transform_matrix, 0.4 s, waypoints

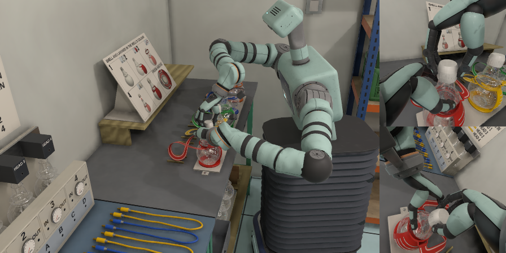R 454 197 967, 0 0 -100, 94 34 1, 25, tips 9 20 104, 22 57 105, 0 58 104. L 453 197 920, -23 -73 -64, -93 37 -8, 40, tips 10 -14 104, 21 -62 106, 6 -72 106. Base. Camera 486 1394 1596, 3 -88 -47, -100 -1 -5
right matrix: -0.344 0.939 0.004 0.454 0.939 0.344 0.004 0.197 0.003 0.005 -1.000 0.967; gripper: 0.025; thumb: 0.009 0.020 0.104; index: 0.022 0.057 0.105; middle: 0.000 0.058 0.104
left matrix: -0.293 -0.927 -0.234 0.453 -0.577 0.367 -0.730 0.197 0.762 -0.079 -0.643 0.920; gripper: 0.040; thumb: 0.010 -0.014 0.104; index: 0.021 -0.062 0.106; middle: 0.006 -0.072 0.106
base: 0.000 0.000 0.000

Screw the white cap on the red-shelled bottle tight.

right matrix: -0.320 0.948 -0.003 0.456 0.948 0.320 -0.005 0.196 -0.003 -0.004 -1.000 0.967; gripper: 0.011; thumb: 0.027 0.059 0.083; index: 0.016 0.035 0.096; middle: 0.004 0.041 0.097
left matrix: -0.288 -0.933 -0.216 0.455 -0.577 0.349 -0.738 0.198 0.764 -0.088 -0.639 0.918; gripper: 0.025; thumb: 0.016 -0.050 0.091; index: 0.018 -0.043 0.099; middle: 0.005 -0.053 0.100
